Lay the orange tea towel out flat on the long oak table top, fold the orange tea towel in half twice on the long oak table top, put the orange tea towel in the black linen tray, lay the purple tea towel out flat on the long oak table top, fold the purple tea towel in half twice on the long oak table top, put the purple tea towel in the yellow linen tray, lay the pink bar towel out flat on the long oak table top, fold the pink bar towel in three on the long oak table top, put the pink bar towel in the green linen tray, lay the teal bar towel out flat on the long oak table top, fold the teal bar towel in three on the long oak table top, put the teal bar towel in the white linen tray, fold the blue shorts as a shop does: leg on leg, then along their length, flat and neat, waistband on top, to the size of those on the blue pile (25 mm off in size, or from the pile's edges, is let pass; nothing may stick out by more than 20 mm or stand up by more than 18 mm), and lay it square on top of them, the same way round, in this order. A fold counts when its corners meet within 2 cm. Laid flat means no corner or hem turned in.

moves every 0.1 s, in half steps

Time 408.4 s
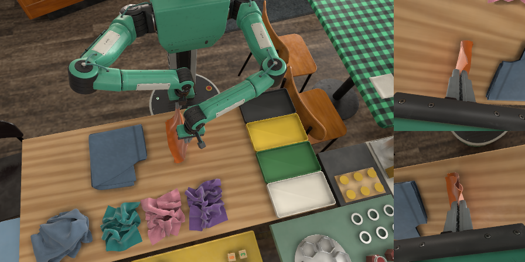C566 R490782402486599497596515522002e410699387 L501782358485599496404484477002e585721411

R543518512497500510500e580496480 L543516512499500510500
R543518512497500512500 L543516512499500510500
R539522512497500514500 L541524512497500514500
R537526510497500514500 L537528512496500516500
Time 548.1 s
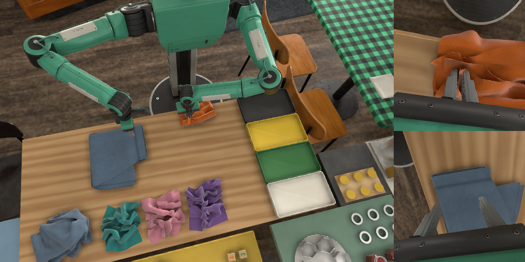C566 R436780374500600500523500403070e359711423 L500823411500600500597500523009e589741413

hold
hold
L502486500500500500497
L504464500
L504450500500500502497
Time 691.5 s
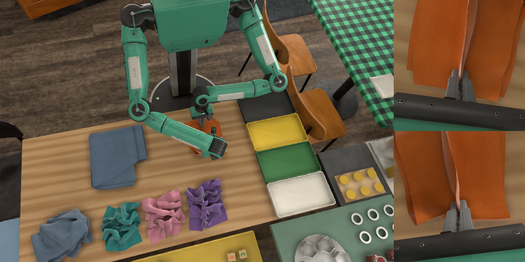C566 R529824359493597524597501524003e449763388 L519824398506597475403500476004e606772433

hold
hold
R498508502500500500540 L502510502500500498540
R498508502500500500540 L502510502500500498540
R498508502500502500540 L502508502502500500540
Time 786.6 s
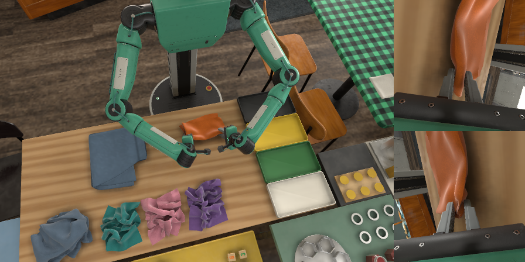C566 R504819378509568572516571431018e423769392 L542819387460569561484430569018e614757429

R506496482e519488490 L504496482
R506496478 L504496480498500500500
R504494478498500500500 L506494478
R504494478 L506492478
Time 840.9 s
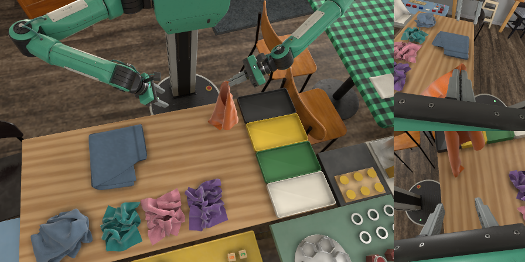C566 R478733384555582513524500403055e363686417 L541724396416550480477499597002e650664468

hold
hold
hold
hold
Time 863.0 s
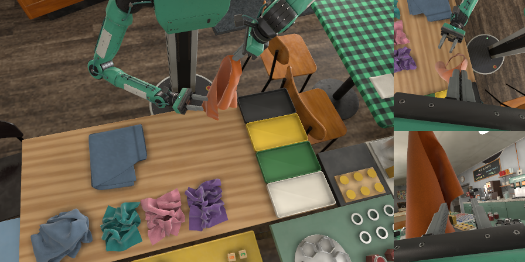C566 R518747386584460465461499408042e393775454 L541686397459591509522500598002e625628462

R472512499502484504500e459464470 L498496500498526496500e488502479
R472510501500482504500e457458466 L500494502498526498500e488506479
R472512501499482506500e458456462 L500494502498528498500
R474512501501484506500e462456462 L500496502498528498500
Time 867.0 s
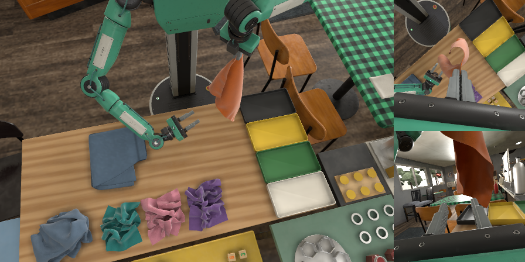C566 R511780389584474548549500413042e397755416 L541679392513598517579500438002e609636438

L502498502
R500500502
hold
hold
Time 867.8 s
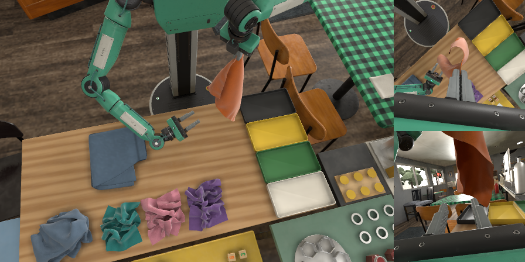C566 R511780389584474548549500413042e398756416 L542679392513598517578500437002e609636438

hold
hold
hold
hold
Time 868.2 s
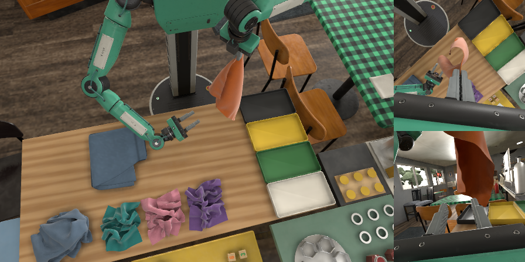C566 R511780389584474548549500413042e398756416 L542679392513598517578500437002e609636438

hold
hold
hold
hold
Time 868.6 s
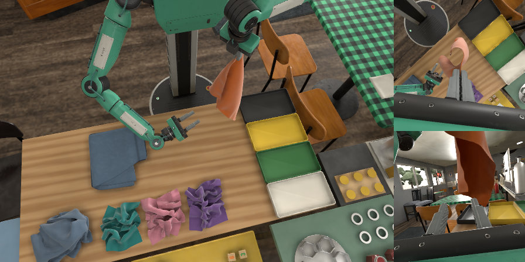C566 R511780389584474548549500413042e398756416 L541679392513598517578500437002e609636438

hold
hold
hold
hold
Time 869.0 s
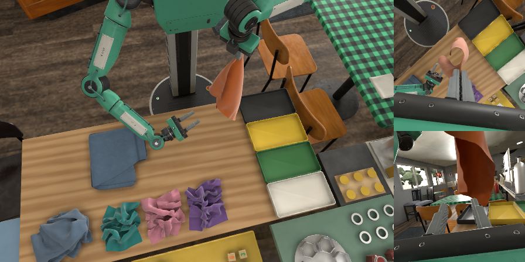C566 R511780389584474548549500413042e398756416 L542679392513598517578500437002e609636438

hold
hold
hold
hold
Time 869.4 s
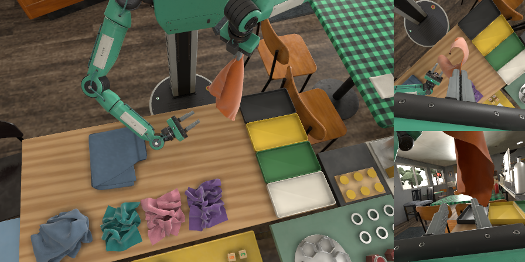C566 R511780389584474548549500413042e398756416 L542679392513598517578500437002e609636438

hold
hold
hold
hold
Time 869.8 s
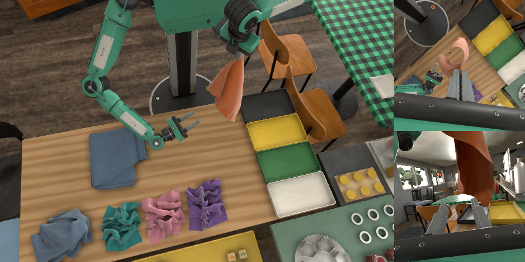C566 R511780389584474548549500413042e398756416 L542679392513598517578500437002e609636438

hold
hold
hold
hold
R521494512
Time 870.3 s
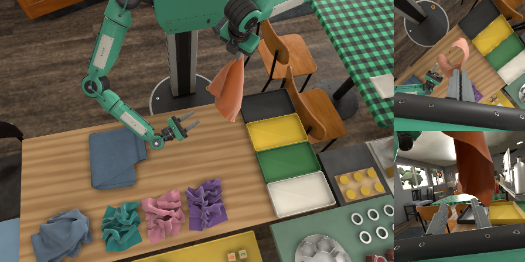C566 R511780389584474548549500413042e398756416 L542679392513598517578500437002e609636438

R540490522e519504490
R550488527
R548488525 L502498504
R548490527
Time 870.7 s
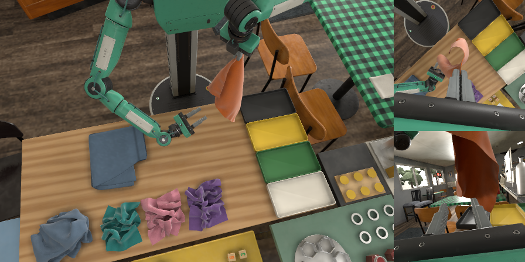C566 R520778394584474548549500413042e402757415 L542679392513598517578500437002e609636438

R546490527
R542488526
R536488522
R534490521
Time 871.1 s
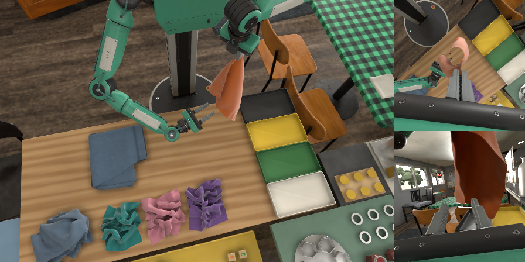C566 R529776398584474548549500413042e406759415 L542679392513598517578500437002e609636438

R534488523
R534488521
R532488519e519500492
R523490516
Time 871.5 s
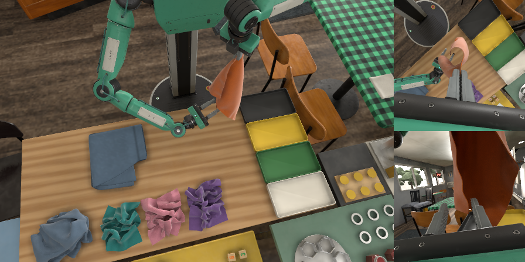C566 R536774403584474548549500413042e410760414 L542679392513598517578500437002e609636438

R513494509
hold
hold
hold
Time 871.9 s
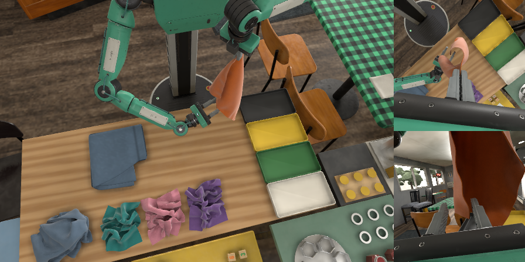C566 R538774403584474548549500413042e410760414 L542679392513598517578500437002e609636438

hold
hold
hold
hold
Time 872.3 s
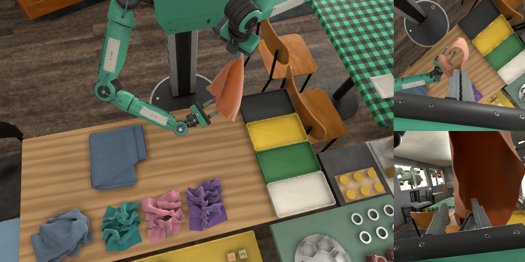C566 R538774403584474548549500413042e410760414 L542679392513598517578500437002e609636438

hold
hold
hold
hold
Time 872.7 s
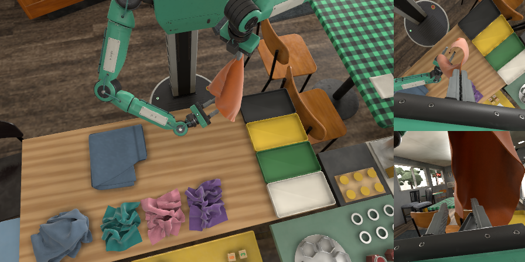C566 R538774403584474548549500413042e410760414 L542679392513598517578500437002e609636438

hold
hold
R500498502500500500497
R500498502500500500508
R500498502500500500497
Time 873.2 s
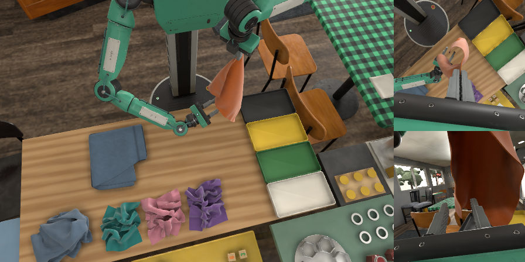C566 R538774403584474548549500413040e410760414 L542679392513598517578500437002e609636438

hold
hold
R500498504500500500497
hold
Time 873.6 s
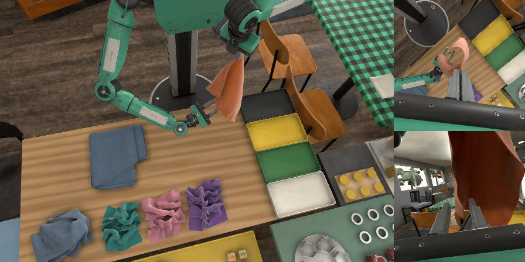C566 R538774404584474548549500413032e410760414 L542679392513598517578500437002e609636438

R500498502500500500497
hold
R502498502500500500497
hold
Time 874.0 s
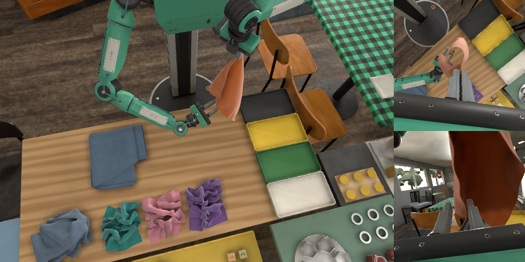C566 R538773404584474548549500413026e410760414 L542679392513598517578500437002e609636438

R500500502500500500497
hold
R500498502500500500497
hold
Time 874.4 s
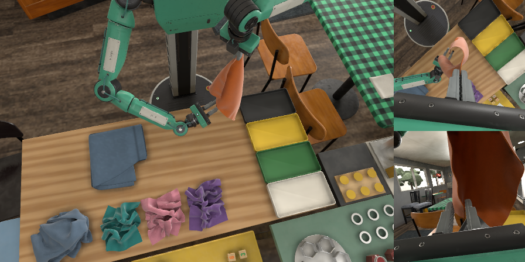C566 R538774403584474548549500413020e410760414 L542679392513598517578500437002e609636438

R500498502500500500497
hold
R500498502500500500497
hold
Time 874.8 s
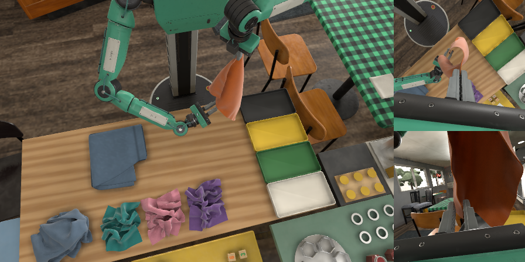C566 R538774403584474548549500413014e410760414 L542679392513598517578500437002e609636438

R500498504498500500497
hold
R500498502500500502497
hold
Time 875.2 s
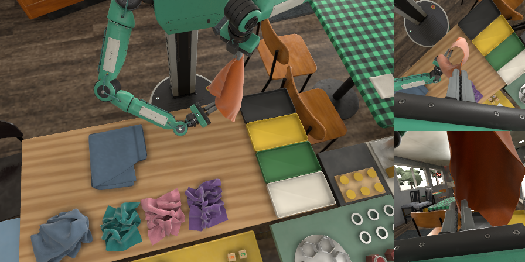C566 R538773403584475548549500413007e410760414 L542679392513598517578500437002e609636438

R500500502500500500497
hold
hold
hold
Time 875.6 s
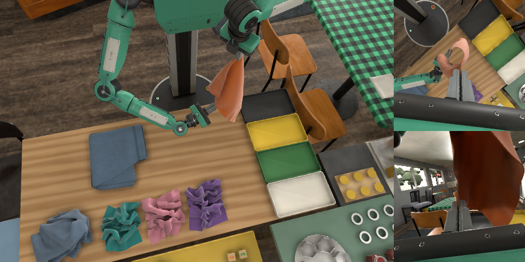C566 R538774403584475548549500413002e410760414 L542679392513598517578500437002e609636438

hold
hold
hold
hold
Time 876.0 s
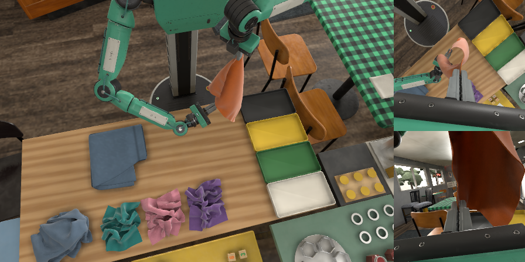C566 R538774403584475548549500413002e410760414 L542679392513598517578500437002e609636438

R502498502500500500497
hold
R500498502
R500498502500500500504
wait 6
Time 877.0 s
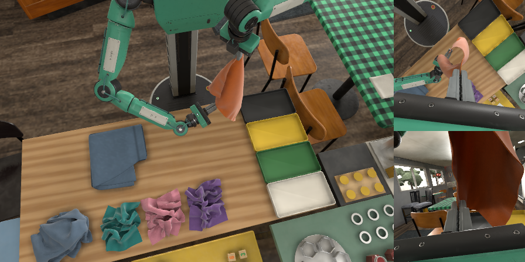C566 R538774403584474548549500413002e410760414 L542679392513598517578500437002e609636438

R492494499497502506500 L501506506498486502500
R482490496495506510500 L503512508498474504500
R478488494495506512500 L507514511498470504500
R480486494495506512500 L505512511495470506500e519502514
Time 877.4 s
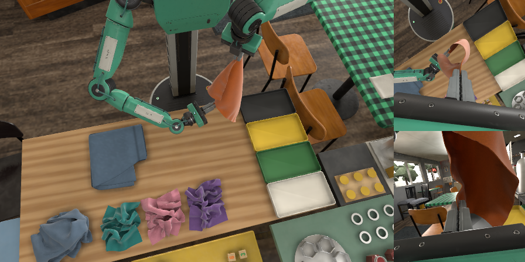C566 R535772402587482545546501411002e405757413 L542681393508598517588501452002e611637440

R480486494495506512500 L505512509495468506500e519500514
R480488494495506512500 L505512509496468504500e519502512
R480486494495506512500 L507514509496470504500e519504512
R482486494495508512500 L507516509495470506500e519504512
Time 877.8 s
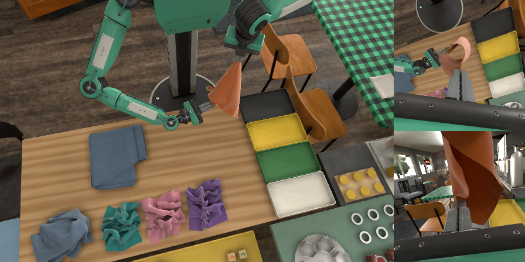C566 R530769400591491541542501409002e398751412 L544685395501599514596503473002e616636443

R480488496495508512500 L507514509497468506500
R480488496495506512500 L505514509498470504500
R480488494495506512500 L505514509496470504500
R479488492495506512500 L505514509495470506500
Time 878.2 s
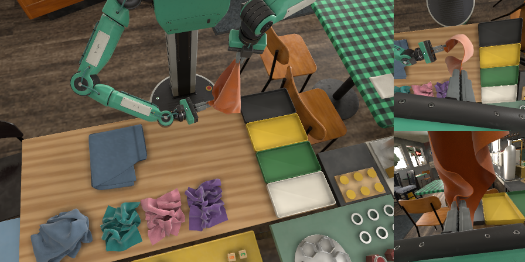C566 R526767399593501537537502407002e391745411 L545688396495599511600506496002e620637447

R479490492497506512500 L505514509495470506500
R478492494495506512500 L507514507496468504500e515500516
R478490494495508512500 L505514509498468504500e512496517
R478488494495508512500 L505512509497470506500
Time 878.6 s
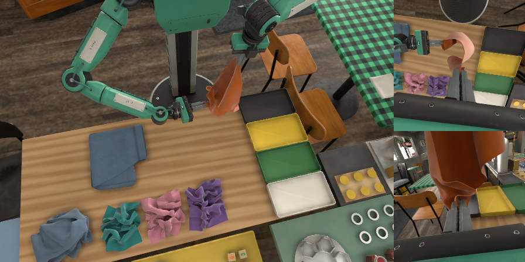C566 R521765397594510531531502405002e385738410 L546692397489599507598509519002e624637451

R480488494495506512500 L505512509495470506500
R480488494495506512500 L505514507496470504500
R478488494495506512500 L505514507496470504500
R477488494495506512500 L505512509496470504500
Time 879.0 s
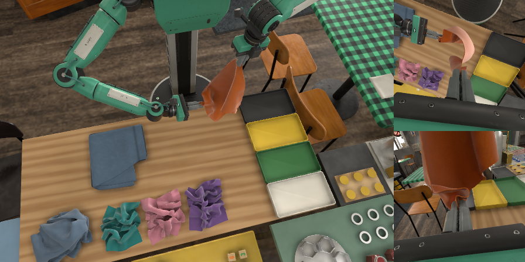C566 R517763395594519527527500404002e380730410 L547695398485599501591513540002e628637454

R477488494497506514500 L507512509495468506500e512496519
R476488496497506514500 L507514509497468506500
R468486499496504516500 L509522513504470504500
R460484500498500520500e477432494 L508532517508472505500
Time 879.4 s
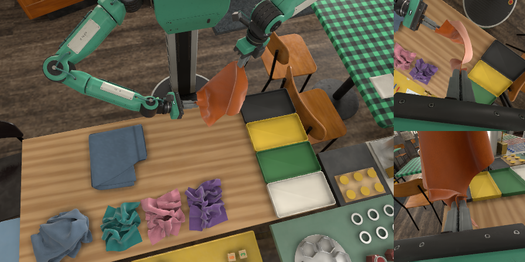C566 R510761394593530523524501403002e375720410 L548699400482598498579515560002e631637458

R456482500498498522500e478428494 L508536519510472505500
R456482502498498522500e478434500 L508536519511472507500
R453482503498498522500 L510536521511470507500
R453480505500498522500 L510536523512470505500
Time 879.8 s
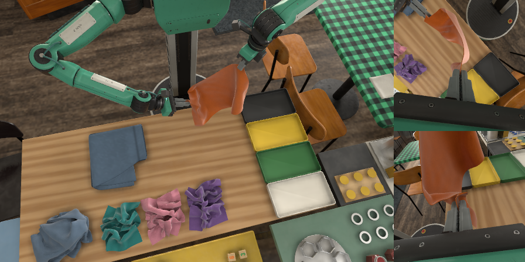C566 R500757394586545523524504403002e370706410 L550708403478598502563513577002e634640460

R455482504500498522500 L508534521512472505500e512508505
R456482502498496522500 L508534521512472505500e512508505
R455482504498496522500 L508534519511470507500e514512505
R455482504500498522500 L508536521511470507500
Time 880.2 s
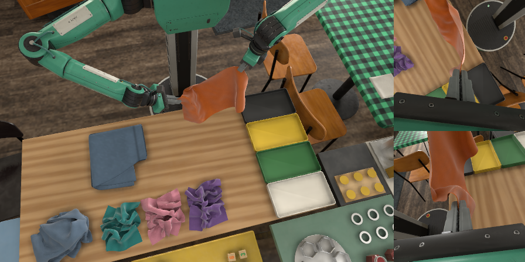C566 R491753394578558524525507403002e365696413 L552715407473596505544508589002e637642462

R455482504500498522500 L510534521512472505500
R453482503500498522500 L510534521512472505500
R451480503498498522500 L508536521512470505500
R452480501498498522500 L508538519511472507500
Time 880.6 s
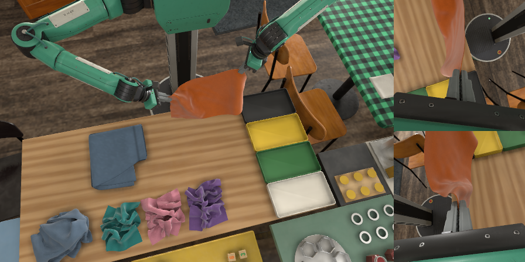C566 R480750394567570525525510404002e361690418 L553723411468594507524501597002e640646464

R452480501500498522500 L506536519511472507500
R454482501500498522500 L508536519512472505500e509512507
R453480503498498522500 L508536519512470505500
R451480503498498522500 L508534519510470505500e517528510
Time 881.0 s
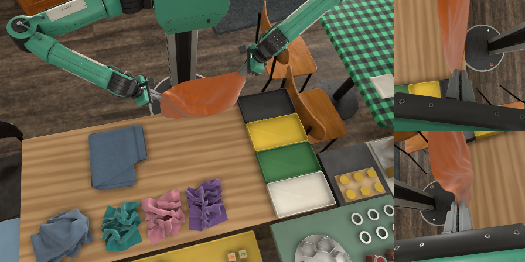C566 R470746394555580524524513404002e358687422 L555732414462592507502493600002e643649466

R452478501500498522500 L508534519510472505500e525544511
R454480501500496522500e497482508 L508534519511472507500e527552511
R454482501500498522500 L508534517511470507500e525550513
R456482502500498522500 L508534517512472505500e519538512
